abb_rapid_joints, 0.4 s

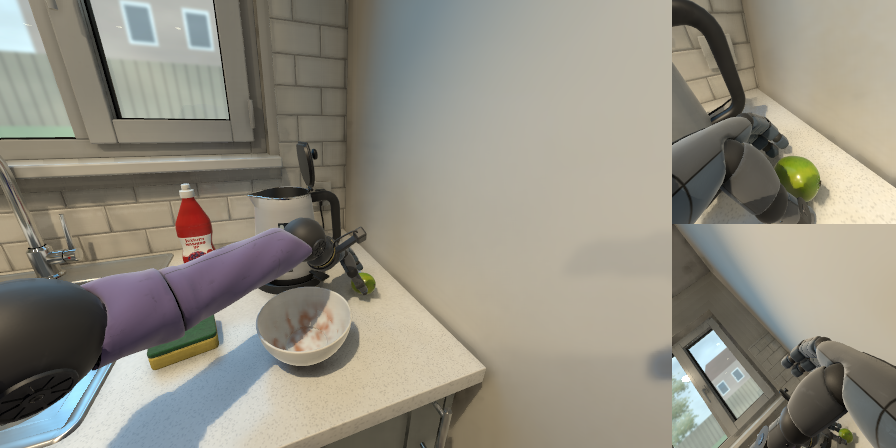R joints -4 26 -9 134 96 -28 24, 356 -106 332, -4 99 15, 95 -1 30, 83, tips 17 -11 104, 26 92 107, 7 92 107. L joints 41 11 -24 57 14 -44 60, 675 203 39, 28 -48 -83, -85 -52 1, 68, tips 17 1 106, 26 -83 107, 7 -83 107. Torso joints 479. Head 26 20. Camera 224 40 340, 84 41 -35, 43 -90 0
T_ROB_R: MoveAbsJ [-3.5,25.5,-8.9,134.2,96.4,-28.3,24.2], vmax, fine, tool0;
T_ROB_R: g_MoveTo 82.6;
T_ROB_R: Set_thumb [16.7,-10.8,104.2];
T_ROB_R: Set_index [26.3,91.7,106.6];
T_ROB_R: Set_middle [7.2,91.7,106.6];
T_ROB_L: MoveAbsJ [41.0,10.9,-23.7,57.0,14.0,-43.8,60.1], vmax, fine, tool0;
T_ROB_L: g_MoveTo 68.3;
T_ROB_L: Set_thumb [17.0,1.3,106.0];
T_ROB_L: Set_index [26.3,-82.7,106.5];
T_ROB_L: Set_middle [7.2,-82.7,106.5];
Set_torso [478.7];
Set_head [25.7,20.3];

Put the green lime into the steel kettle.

T_ROB_R: MoveAbsJ [-3.6,25.5,-8.9,134.2,96.5,-28.3,24.2], vmax, fine, tool0;
T_ROB_L: MoveAbsJ [42.6,8.7,-24.0,50.9,12.8,-39.9,60.1], vmax, fine, tool0;
T_ROB_L: g_MoveTo 55.4;
T_ROB_L: Set_thumb [17.1,-3.7,105.8];
T_ROB_L: Set_index [26.3,-74.7,106.6];
T_ROB_L: Set_middle [7.2,-74.7,106.6];
